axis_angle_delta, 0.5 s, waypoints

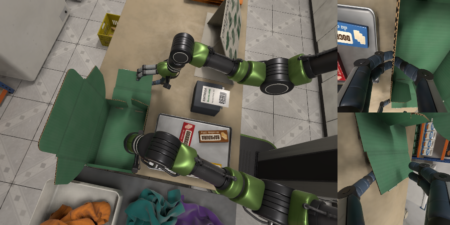R 743 -158 63, 75 22 -62, 59 17 79, 59, tips 0 -39 146, 12 37 146, -12 37 146. L 685 107 61, 8 -15 -98, 100 6 8, 0, tips 0 6 143, 12 -8 145, -12 -7 146. Base. Camera 590 201 727, 3 -34 -94, -97 -24 5

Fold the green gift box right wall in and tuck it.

right position: 2.0 0.1 0.8; rotation: 0.03 0.09 1.00 0.8; gripper: 5.8; thumb: 0.0 0.2 -0.1; index: 0.0 0.0 0.0; middle: 0.0 0.0 0.0
left position: -0.2 0.0 -1.2; rotation: 0.26 0.97 -0.02 0.7; thumb: 0.0 -2.2 -1.2; index: 0.0 1.8 -0.9; middle: 0.0 1.8 -0.9
base: 0.0 0.0 0.0
